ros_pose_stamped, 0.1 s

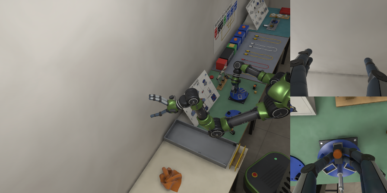R 652 -59 876, -1 0 -100, 41 -91 -1, 15, tips 0 -17 145, 12 15 146, -12 15 146. L 452 812 1509, 55 83 12, -4 17 -98, 126, tips 0 75 145, 12 -74 147, -12 -74 146. Base. Camera -433 1137 2592, 66 -22 -72, -50 -84 -20
right_pose: {position: {x: 0.6521, y: -0.0586, z: 0.8763}, orientation: {x: -0.977, y: -0.211, z: 0.005, w: 0.002}}
right_gripper: {position: 0.0152}
right_thumb: {thumb_x: 0.0000, thumb_y: -0.0171, thumb_z: 0.1454}
right_index: {index_x: 0.0115, index_y: 0.0152, index_z: 0.1459}
right_middle: {middle_x: -0.0115, middle_y: 0.0151, middle_z: 0.1459}
left_pose: {position: {x: 0.4518, y: 0.8116, z: 1.5088}, orientation: {x: -0.620, y: 0.231, z: -0.168, w: 0.731}}
left_gripper: {position: 0.1261}
left_thumb: {thumb_x: 0.0000, thumb_y: 0.0752, thumb_z: 0.1454}
left_index: {index_x: 0.0115, index_y: -0.0736, index_z: 0.1467}
left_middle: {middle_x: -0.0115, middle_y: -0.0737, middle_z: 0.1463}
base: {forward: 0.0000, left: 0.0000, turn_left: 0.000}

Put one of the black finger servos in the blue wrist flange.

right_pose: {position: {x: 0.6521, y: -0.0584, z: 0.8705}, orientation: {x: -0.977, y: -0.211, z: 0.005, w: 0.002}}
right_gripper: {position: 0.0007}
right_thumb: {thumb_x: 0.0000, thumb_y: -0.0074, thumb_z: 0.1423}
right_index: {index_x: 0.0115, index_y: 0.0063, index_z: 0.1426}
right_middle: {middle_x: -0.0115, middle_y: 0.0063, middle_z: 0.1426}
left_pose: {position: {x: 0.4516, y: 0.8120, z: 1.5087}, orientation: {x: -0.620, y: 0.231, z: -0.168, w: 0.731}}
left_index: {index_x: 0.0115, index_y: -0.0741, index_z: 0.1465}
left_middle: {middle_x: -0.0115, middle_y: -0.0746, middle_z: 0.1463}
